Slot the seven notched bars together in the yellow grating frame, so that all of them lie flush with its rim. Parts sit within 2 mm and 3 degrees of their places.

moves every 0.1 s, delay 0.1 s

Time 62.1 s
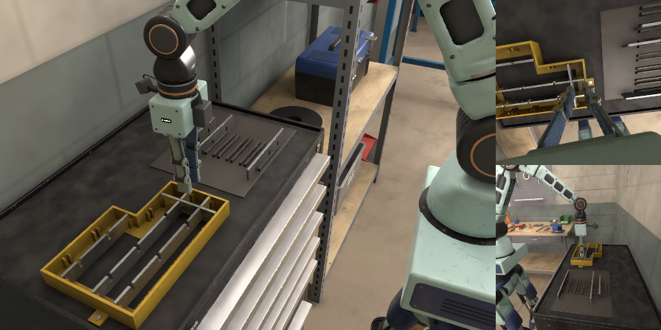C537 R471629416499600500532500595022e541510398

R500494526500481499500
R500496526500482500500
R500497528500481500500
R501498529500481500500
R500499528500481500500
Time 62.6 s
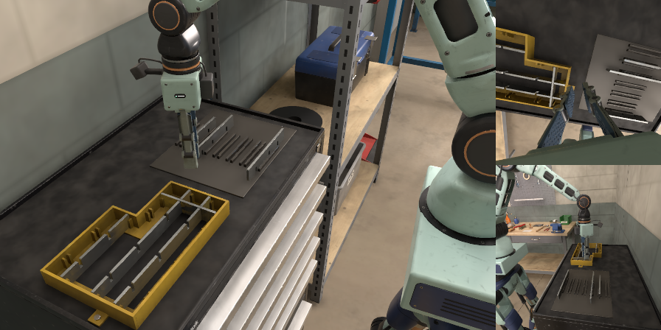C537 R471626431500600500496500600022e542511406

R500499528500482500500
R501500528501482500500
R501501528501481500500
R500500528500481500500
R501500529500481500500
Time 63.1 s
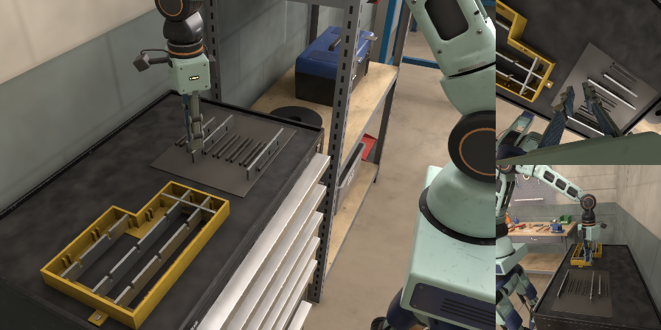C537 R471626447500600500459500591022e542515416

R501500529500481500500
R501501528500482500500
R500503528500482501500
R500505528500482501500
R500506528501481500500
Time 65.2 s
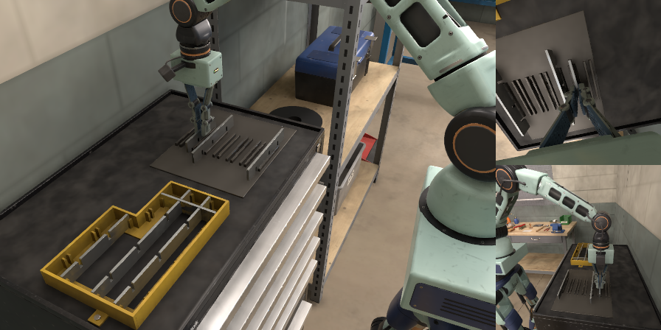C537 R472641476500600500411500546005e539531436

hold
hold
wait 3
R500497500
R500493500
R500486500
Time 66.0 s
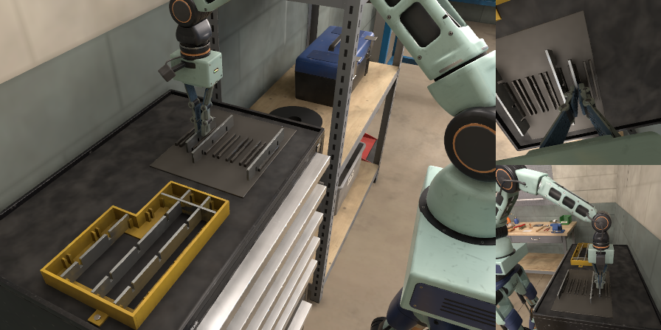C537 R472640476500600500411500546004e539531436

R500482499
R500479496
R499478492500501500500
R499478485500506500500
R500482478500512500500
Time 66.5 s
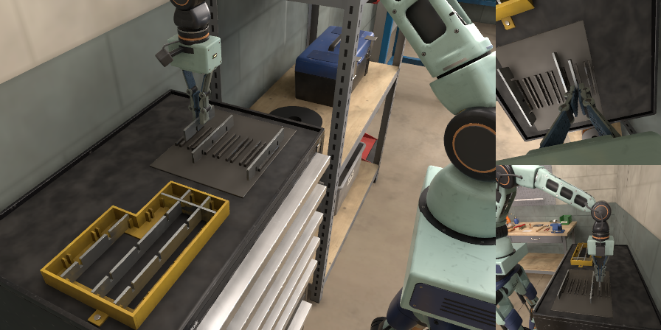C537 R471630473500600500412500548004e542525432

R499485473500516500500
R498489470499518500500
R498492469499519499500
R498495468499520499500
R498496468500519500500
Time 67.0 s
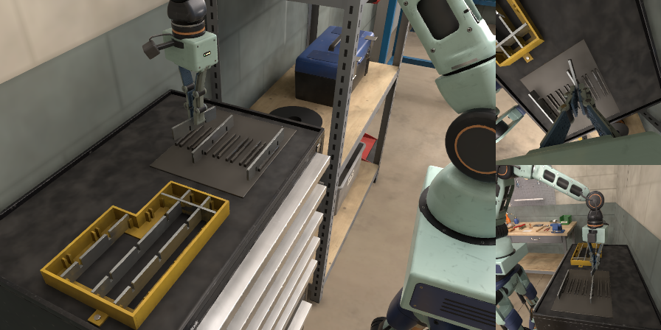C537 R471624460499600500429500570004e543518423

R498497468500519500500
R498498468500519500500
R497500468499518500500
R498499468499519500500
R499499468500519500500
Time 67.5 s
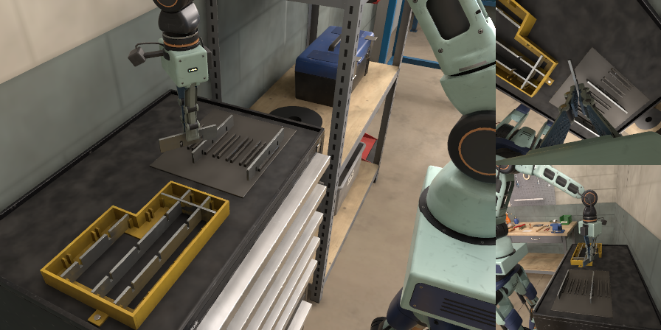C537 R469623442499600500458500591004e543513413

R499498468500518500500
R498499469499518499500
R498500469499519500500
R497501468500519500500
R498501468500519500500
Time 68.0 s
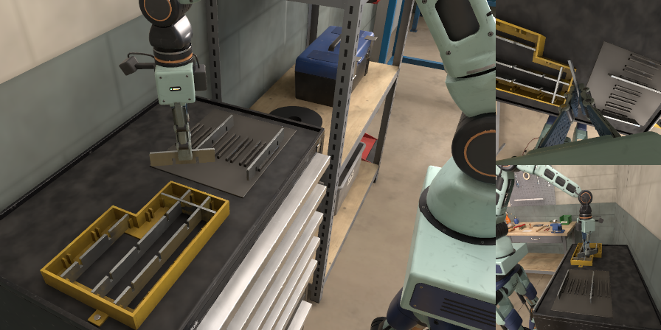C537 R468623423499600500497500600004e542510402

R498502468500519500500
R497504469500519500500
R497506470500518500500
R497508473499516500500
R497509477499515500500
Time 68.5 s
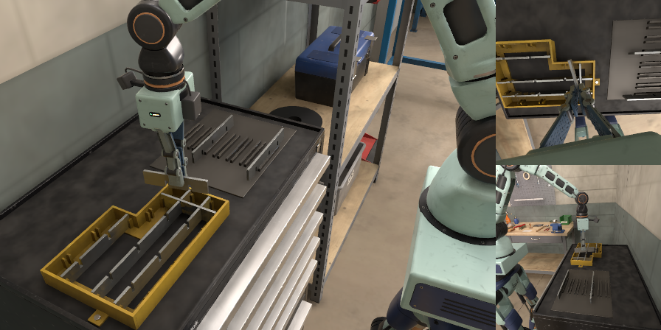C537 R467624408500600501528500596004e541509396

R498511483500512500500
R499512488500508500500
R500511493
R500508498
hold
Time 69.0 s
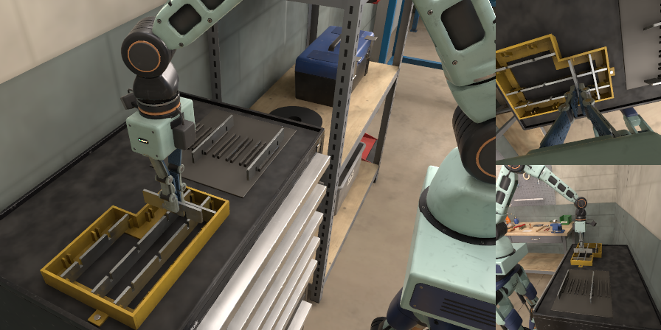C537 R466631399500600500546500589004e538511393

R500500500500501500500
hold
hold
R500501500
R500502500
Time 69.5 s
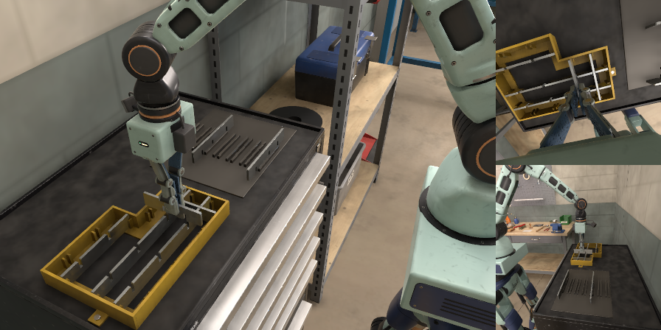C537 R466631400500600500546500589004e537511393

R500502500
R500502500
R500503499
R500504499
R500504500
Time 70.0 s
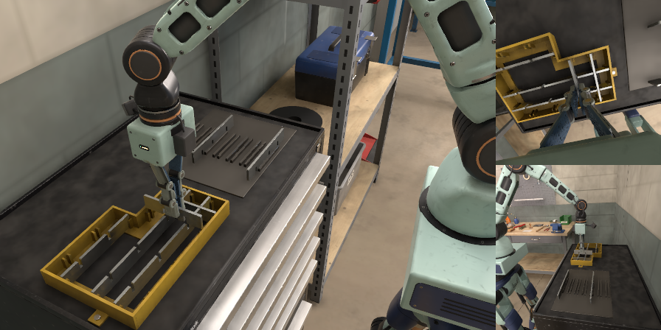C537 R466633399500600500546500589004e536512393

R500504500
R501504500
R501505500
R500506500
R500506500
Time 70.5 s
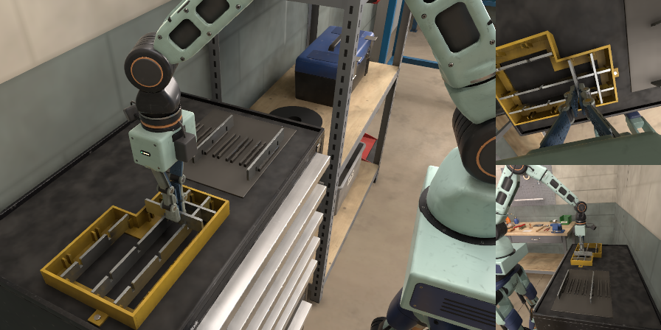C537 R466636399500600500546500589004e536512393

R499507500
R499507499
R500506499
R500505499500500501500
R500505499
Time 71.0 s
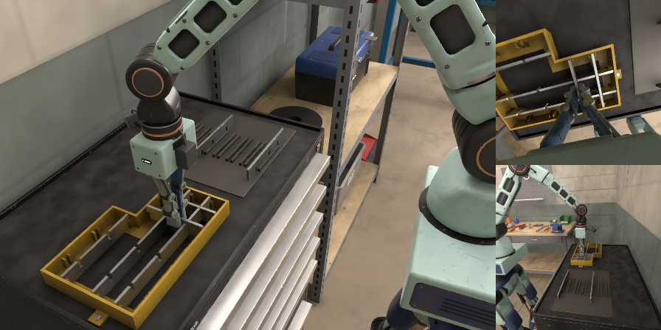C537 R466639399500600500546500589004e534514393

R500504499
hold
hold
R500501499500500500516
hold
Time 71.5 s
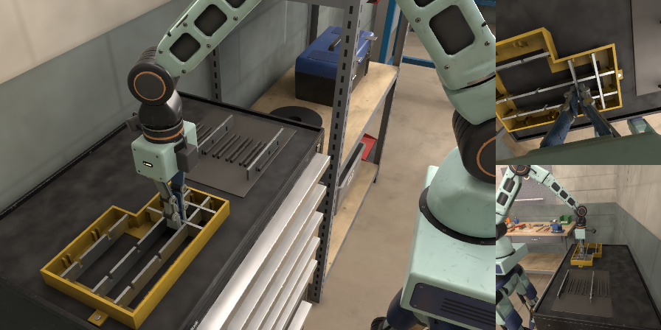C537 R466641399500600500546500589004e533514393

hold
R500500501
hold
hold
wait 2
R500497500
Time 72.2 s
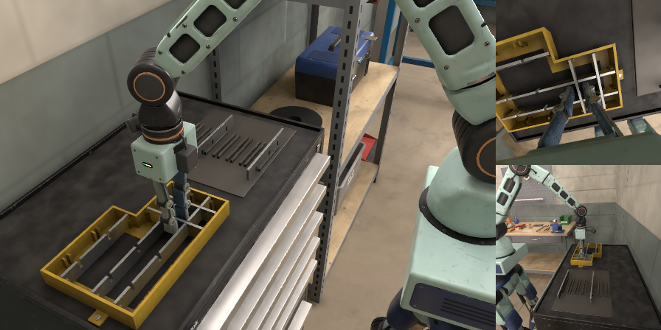C537 R466641399500600500546500589022e533514393

R500493500
R500488500
R500484502
R501481507500503500500
R503481513500507500500
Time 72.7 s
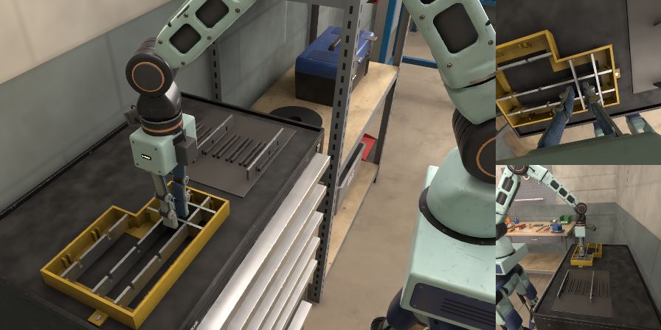C537 R466636400500600500546500589022e535512393

R505484520500512500500
R505487527500517500500
R505491530500519500500
R506493531500519499500
R506496531500519499500
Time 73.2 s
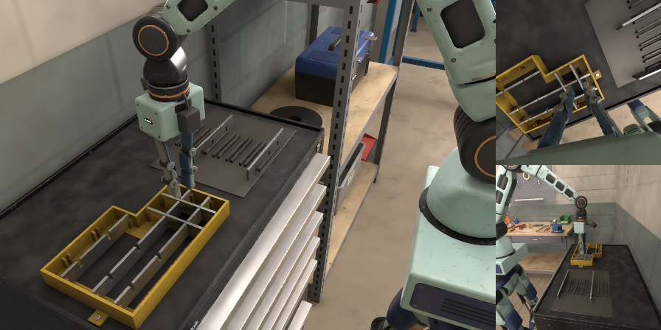C537 R468628411499600500567500575022e540510395

R505498531500519500500
R505499532500519500500
R506499532500519500500
R506499532501519500500
R506499532501519500500
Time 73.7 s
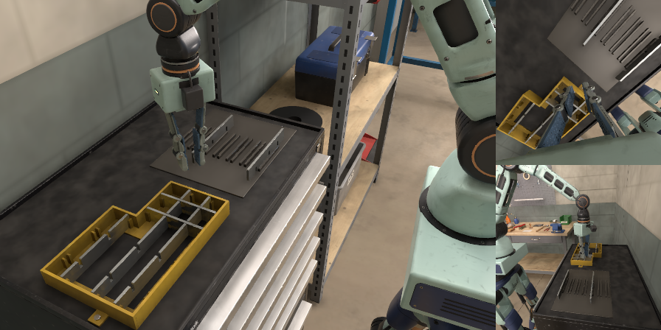C537 R471626428500600500589500546022e540510399

R506500532500519500500
R506500532500519500500
R505500531500519500500
R505500530501519500500
R506501531501519500500
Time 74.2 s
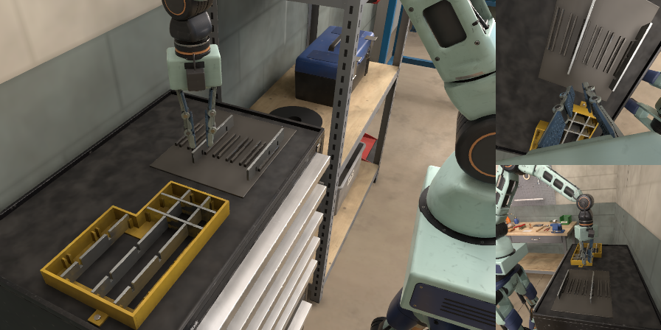C537 R475626447500600500600500508022e538513405

R506502532500519500500
R507504532500519500500
R507506531501519500500
R506507529501518500500e496508515
R505509527500518500500e496510515
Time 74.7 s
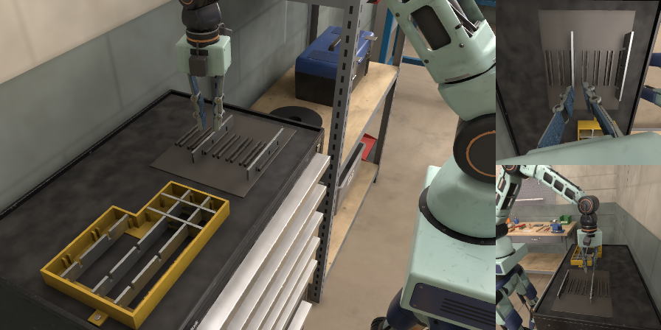C537 R478628464501600500596499473022e535518412

R504514523500515501500
R502519515500510501500
R501520508501505500500
R500519503
R500514500
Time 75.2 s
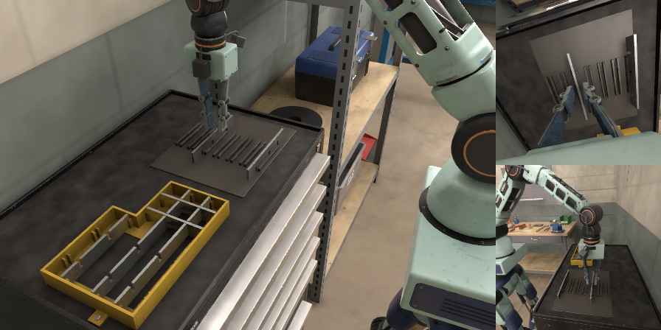C537 R480637473501600500589500454022e531524417

R500509500
R500504500
hold
R500500500
R500500500500501500478
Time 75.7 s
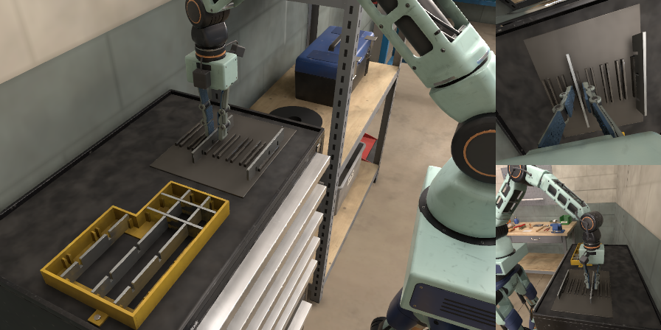C537 R480640473500600501589500454022e530524417

hold
hold
hold
hold
hold
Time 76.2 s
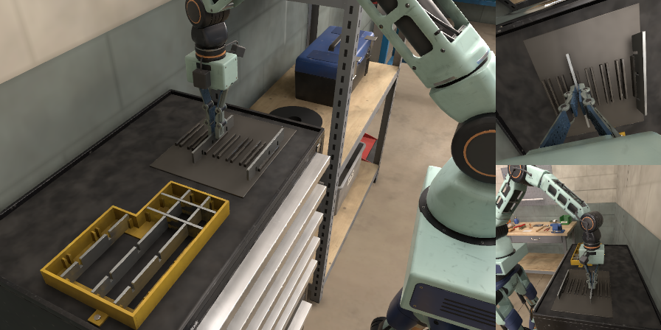C537 R480640473501600500589500454004e530524417

hold
hold
R500497500
R500493500
R501487500
R501482500
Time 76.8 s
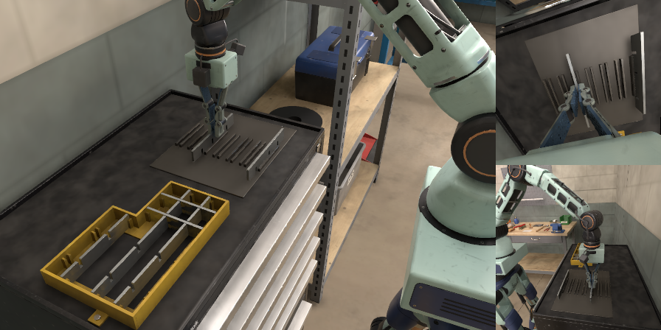C537 R480639473501600501589500454004e531524417

R500479498
R498478494500499500500
R496478487500495500500
R493480479500490500500
R489483472499486500500
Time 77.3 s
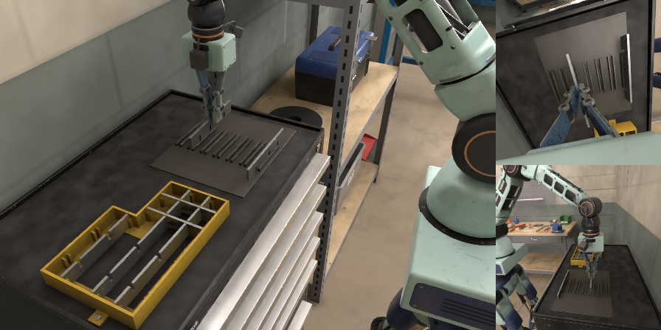C537 R479628469500600501591500458004e534519413

R487487468499484500500
R486491466500482500500
R486494465500482500500
R486497464500481500500
R486498465499482500500
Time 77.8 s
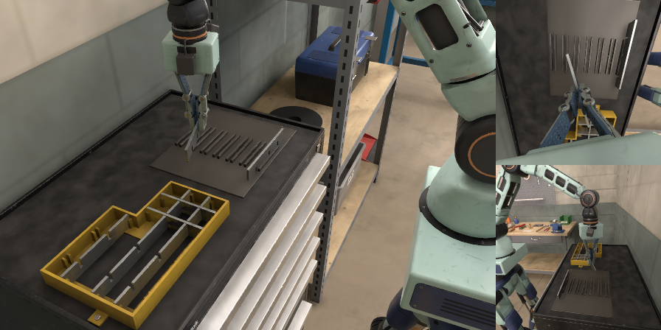C537 R471622451500600501599500489004e537515406

R487500466499482500500
R486500466499482500500
R487500465500482500500
R487500465500482500500
R488500466500482500500
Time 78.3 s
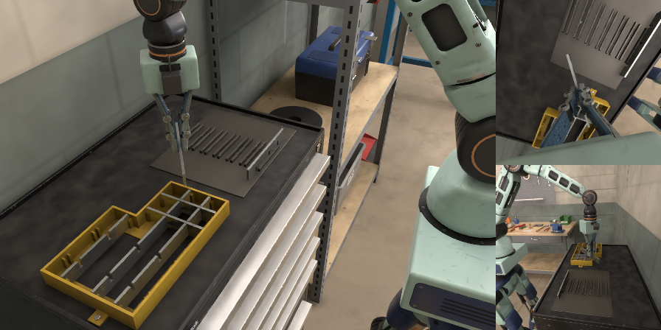C537 R463623431500600501596500526004e536513399

R487499466499481500500
R486499466499481500500
R486499466500482500500
R486500465500482500500
R486501465500482500500
